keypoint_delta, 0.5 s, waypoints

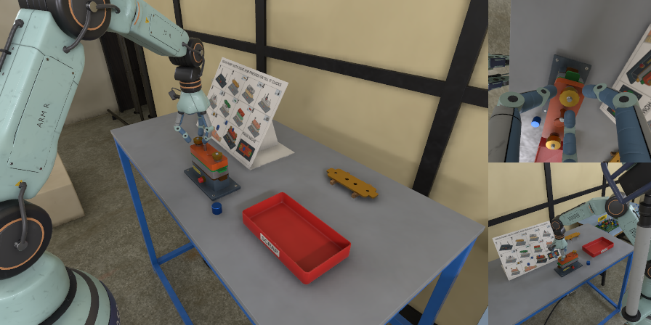R -160 435 848, 0 100 0, 93 0 36, 42, tips 0 -29 146, 25 15 146, -25 14 146. Base. Camera 568, -2 53 85, 100 4 0

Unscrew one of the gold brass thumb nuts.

R500500500513500571487500429t500500500i501500500m500500500 B499500500
